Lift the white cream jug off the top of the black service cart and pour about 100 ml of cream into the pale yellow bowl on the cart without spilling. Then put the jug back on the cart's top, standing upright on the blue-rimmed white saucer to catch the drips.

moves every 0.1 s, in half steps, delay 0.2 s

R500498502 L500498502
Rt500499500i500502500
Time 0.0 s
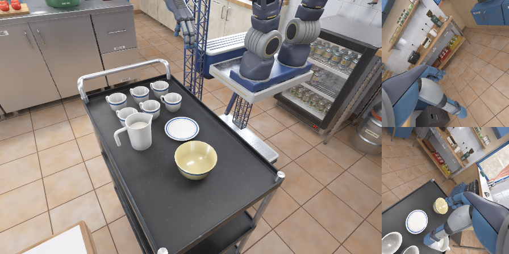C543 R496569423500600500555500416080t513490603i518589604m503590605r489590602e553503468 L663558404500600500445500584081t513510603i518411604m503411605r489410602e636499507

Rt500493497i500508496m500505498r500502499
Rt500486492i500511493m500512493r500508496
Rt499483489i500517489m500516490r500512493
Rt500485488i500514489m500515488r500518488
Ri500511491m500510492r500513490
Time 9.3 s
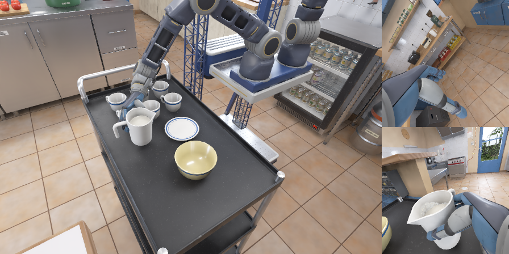C543 R459626385546552428416500446069t511498605i517580606m503580605r489576602e508542448 L663558404500600500445500584081t513510603i518411604m503411605r489410602e636499507

hold
hold
hold
hold
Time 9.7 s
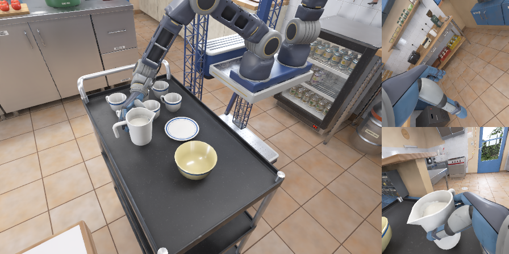C543 R459626385546552428416500446069t511498605i517580606m503580605r489576602e508542448 L663558404500600500445500584081t513510603i518411604m503411605r489410602e636499507

hold
hold
hold
hold
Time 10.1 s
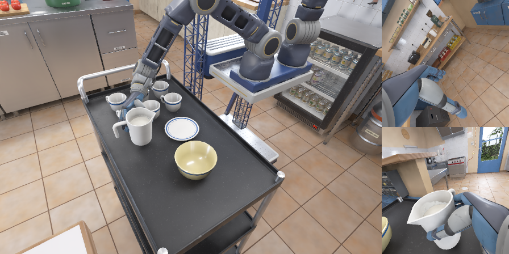C543 R459626385546552428416500446069t511498605i517580606m503580605r489576602e508542448 L663558404500600500445500584081t513510603i518411604m503411605r489410602e636499507

hold
hold
hold
hold
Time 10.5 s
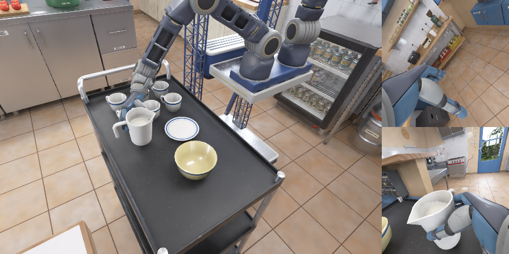C543 R459626385546552428416500446069t511498605i517580606m503580605r489576602e508542448 L663558404500600500445500584081t513510603i518411604m503411605r489410602e636499507

R505506491492500497500
R511516479487500492500
R513524478485500490500
R510522483487500492500
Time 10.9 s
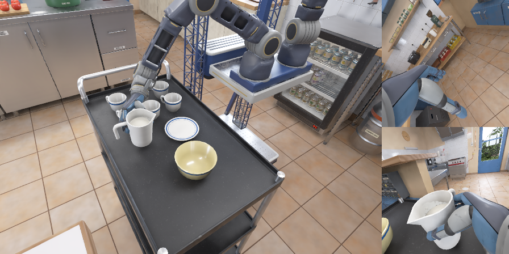C543 R461628382548547426416500446069t511498605i517580606m503580605r489576602e506544447 L663558404500600500445500584081t513510603i518411604m503411605r489410602e636499507

R507520491493500495500
R502514498
R500506502498500500500
hold
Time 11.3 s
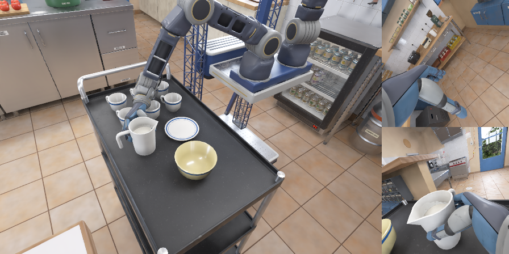C543 R462633379550541423416500446069t511498605i517580606m503580605r489576602e504550446 L663558404500600500445500584081t513510603i518411604m503411605r489410602e636499507

hold
R502500502t502532499i500486501m501489499r501498500
Rt500512501i500501499m500502498r501509499
Rt502489496i500516493m500517495r500520496
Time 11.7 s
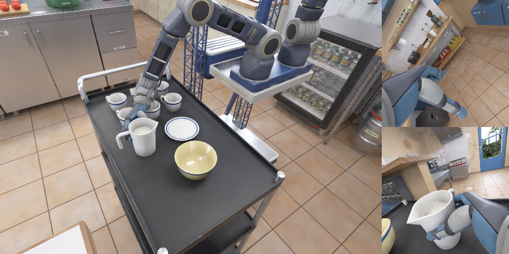C543 R462633379550540423416500446069t511498605i518580606m503580605r489576602e503550446 L663558404500600500445500584081t513510603i518411604m503411605r489410602e636499507

Rt503480492i500520491m500521493r500524494
Rt500476490i500519491m500519494r500517494
Rt498486492i500509495m500509496r500509496
Rt498495497
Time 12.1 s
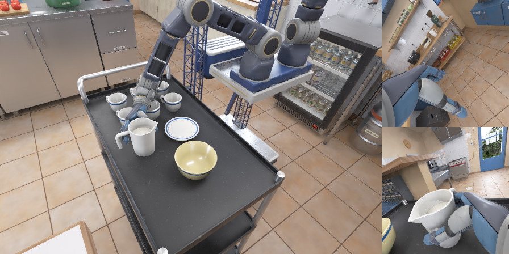C543 R462633379550540423416500446080t514481599i518600598m503600599r489599597e503550446 L663558404500600500445500584081t513510603i518411604m503411605r489410602e636499507

Rt500500499i500499500
R500498502t501501500
hold
hold
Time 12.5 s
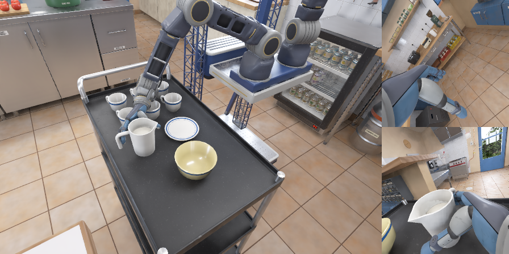C543 R462633379550540423416500446080t512477596i518602596m503603597r489602595e503550446 L663558404500600500445500584081t513510603i518411604m503411605r489410602e636499507

hold
R502500500502508500500t500499500m500500501
R504502499504518503500
R506502497504524503500
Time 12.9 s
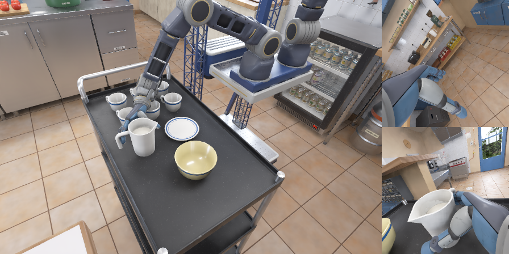C543 R462634379548541422415500448080t512477596i518601596m503603597r489602595e504550446 L663558404500600500445500584081t513510603i518411604m503411605r489410602e636499507

R506504497504524503500
R505502497504520503500
R502502498504516503500
R502500500
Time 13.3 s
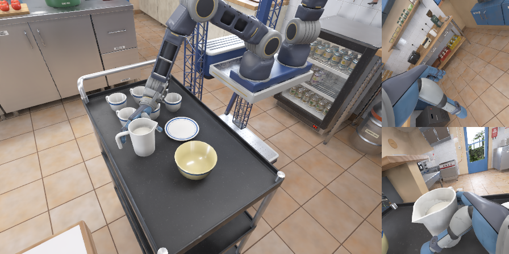C543 R463635378534544417407500462080t512477596i518601596m503603598r489602595e507546443 L663558404500600500445500584081t513510603i518411604m503411605r489410602e636499507

hold
hold
Rt500502502i500497503m500493504r500494504
Rt500505503
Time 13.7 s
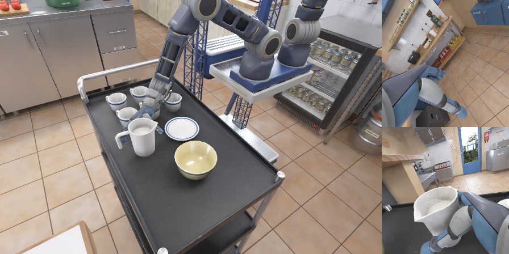C543 R463635378530545416406500466080t512477596i518601596m503603598r489602595e508545443 L663558404500600500445500584081t513510603i518411604m503411605r489410602e636499507

Ri500496503m500494504r500494504
Rt500504502i500493504m500494503r500494503
Ri500493504m500494503r500494503
Rt500502501i500494504m500494503r500494503
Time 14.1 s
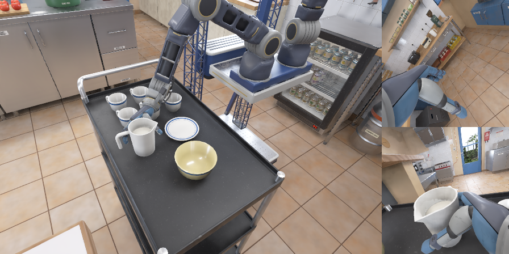C543 R463635378530545416406500466080t512482599i517597600m503595603r489595600e508545443 L663558404500600500445500584081t513510603i518411604m503411605r489410602e636499507

Rt500502501i500494503m500495502r500495502
Rt500504502i500494503m500495501r500495501
Rt500504502i500499500m500495500r500495500
Rt500505503m500496500r500496500
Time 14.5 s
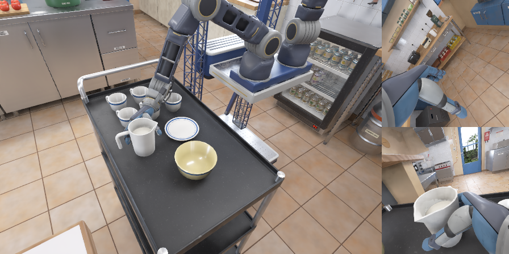C543 R463635378530545416406500466080t512485601i517590604m503588606r490588602e508545443 L663558404500600500445500584081t513510603i518411604m503411605r489410602e636499507

Rt500504502m500496500r500496500
Rt500504502m500495500r500496500
Rt500504502r500496500
Rt501500500m500495500r500496500
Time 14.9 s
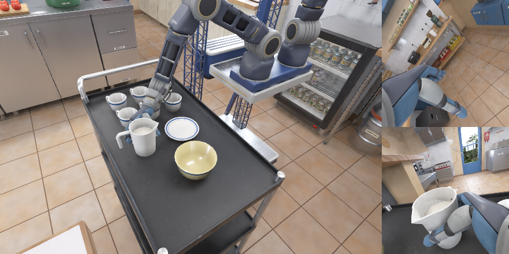C543 R463635378530545416406500466080t512489603i517588605m503582605r490583602e508545443 L663558404500600500445500584081t513510603i518411604m503411605r489410602e636499507

Rt500505501i500496501m500499500r500498500
Rt500519504i500488503m500495500
Rt501534503i500482504m500491500
Rt501539502i500481503m500489500
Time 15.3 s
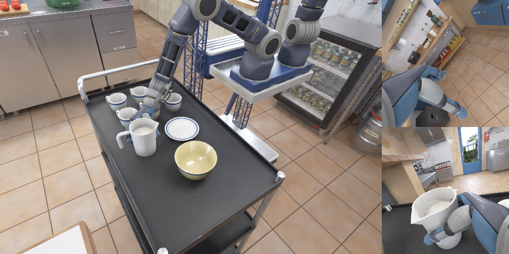C543 R463635378530545416406500466078t512492604i517584606m503580605r490579602e508545443 L663558404500600500445500584081t513510603i518411604m503411605r489410602e636499507

Rt501537501m500489499
hold
R498492500
R498486500
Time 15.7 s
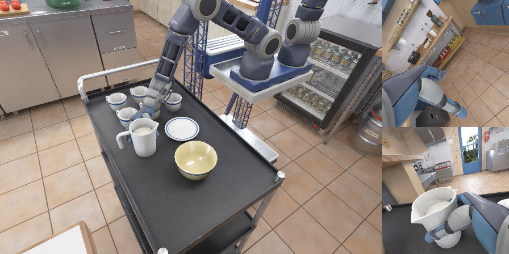C543 R463635378531545416406500466074t513494605i517583606m503580605r490579602e508545443 L663558404500600500445500584081t513510603i518411604m503411605r489410602e636499507

R498476500
R500470502
R499468504
R499472504t505535501m500488499
